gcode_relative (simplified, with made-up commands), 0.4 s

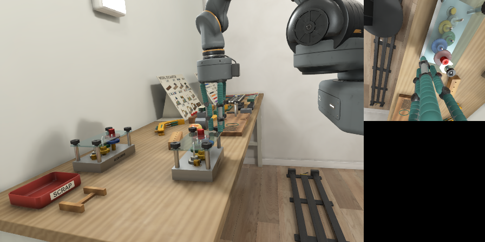R 423 -65 899, 0 0 -100, 46 89 0, 25. Base. Camera 268 638 1062, 35 -92 -19, -94 -34 -8

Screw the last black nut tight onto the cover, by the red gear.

G91 G1 X0.0 Y0.0 Z0.0 A0.0 B0.0 C-0.2 S39.9
